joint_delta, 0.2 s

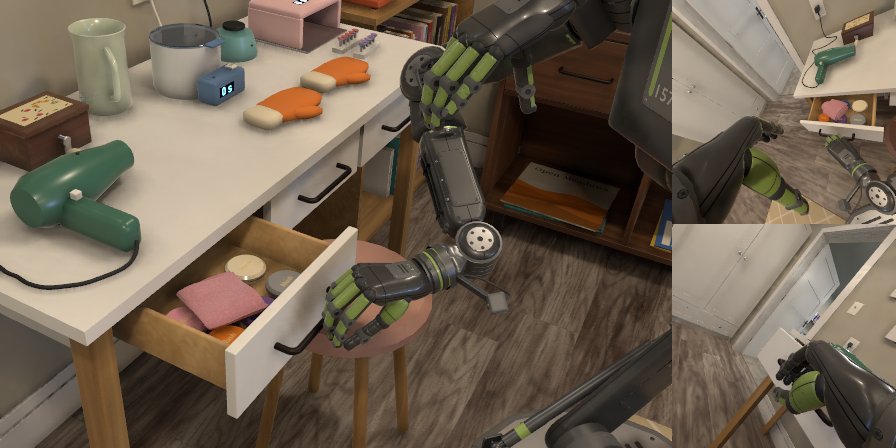R joints 47 35 -108 103 139 74 -66, 470 -100 30, 62 8 -78, 78 11 62, 10, tips 15 35 124, 21 59 125, 4 59 126, -12 59 121, -28 62 109. L joints 119 11 -87 121 83 -95 110, 358 -49 385, 0 0 -100, -100 0 0, 96, tips 15 12 123, 21 -106 124, 4 -106 125, -13 -107 122, -28 -104 102. Torso joints 339. Camera 728 600 706, -26 -79 -55, -96 28 5

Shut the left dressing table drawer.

R502502535463540513509501t500500500i500500501r499501500 L500499500499500500499500
